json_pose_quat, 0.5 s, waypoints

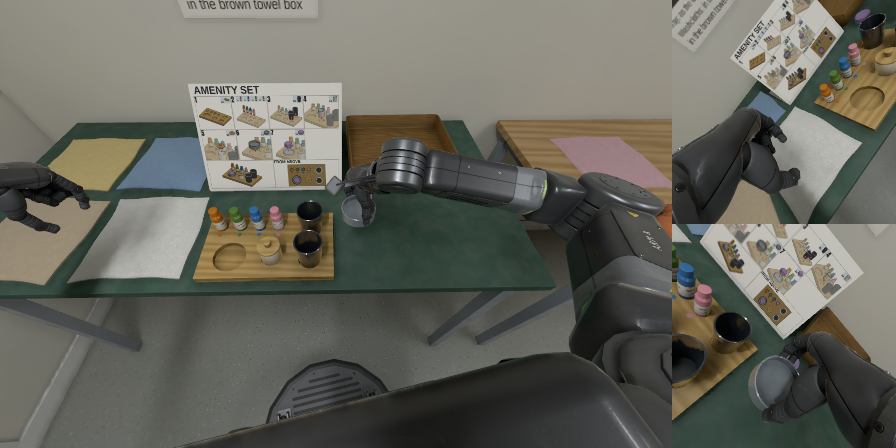R 449 -149 141, 0 0 -100, 99 12 0, 73, tips 14 -3 125, 24 86 126, 6 85 125, -10 43 56, -22 42 51. L 467 409 223, 0 0 -100, -82 57 0, 27, tips 15 -18 124, 16 -76 125, 6 -43 74, -10 -40 66, -21 -39 60. Base. Head -12 52. Camera 73 -15 593, 59 -13 -80, -21 -98 0
{"right": {"position": [0.449, -0.149, 0.141], "rotation": [0.002, 0.664, 0.748, 0.000], "gripper": 0.073, "thumb": [0.014, -0.003, 0.125], "index": [0.024, 0.086, 0.126], "middle": [0.006, 0.085, 0.125], "ring": [-0.010, 0.043, 0.056], "little": [-0.022, 0.042, 0.051]}, "left": {"position": [0.467, 0.409, 0.223], "rotation": [0.001, -0.466, 0.885, -0.001], "gripper": 0.027, "thumb": [0.015, -0.018, 0.124], "index": [0.016, -0.076, 0.125], "middle": [0.006, -0.043, 0.074], "ring": [-0.010, -0.040, 0.066], "little": [-0.021, -0.039, 0.060]}, "base": [0.000, 0.000, 0.000], "head": [-0.210, 0.909]}

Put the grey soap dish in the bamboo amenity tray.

{"right": {"position": [0.440, 0.050, 0.154], "rotation": [0.002, 0.534, 0.845, -0.003], "gripper": 0.059, "thumb": [0.015, 0.019, 0.126], "index": [0.023, 0.076, 0.125], "middle": [0.006, 0.073, 0.124], "little": [-0.021, 0.041, 0.051]}}
